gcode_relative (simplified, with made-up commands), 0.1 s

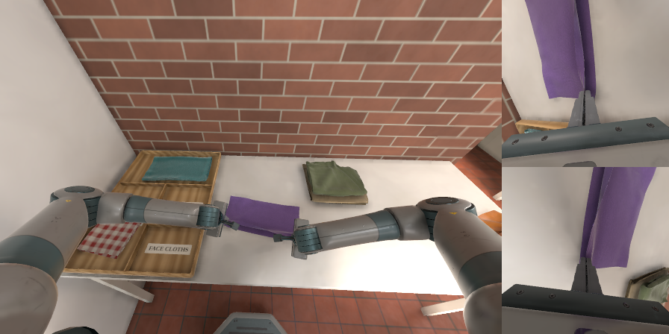R 475 -172 825, 42 -6 -91, 90 -14 42, 1. L 546 133 827, 44 -8 -89, -88 16 -45, 2. Base. Head 2 45. Camera 137 3 1588, 70 2 -71, 3 -100 0

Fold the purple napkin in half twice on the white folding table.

T1 G91 G1 X-1.9 Y0.1 Z1.2 A0.0 B0.0 C0.0 S0.0
T2 G91 G1 X-2.1 Y0.0 Z1.1 A0.0 B0.0 C0.0 S0.0
